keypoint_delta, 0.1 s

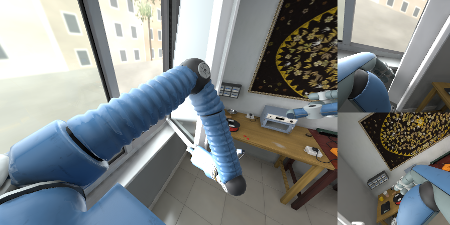R 422 150 304, -43 47 77, 87 -2 50, 154, tips 26 -17 196, 37 167 198, 7 168 200, -22 168 194. L 243 591 509, 41 64 65, 84 1 -55, 146, tips 26 11 198, 42 -160 200, 11 -162 199, -18 -65 106. Camera 1627, 0 49 87, 100 1 0

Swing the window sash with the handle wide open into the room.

R500500500499500500499500501t500500500 L551501522504495483528498501t500499500i501501500m500500500r500500499
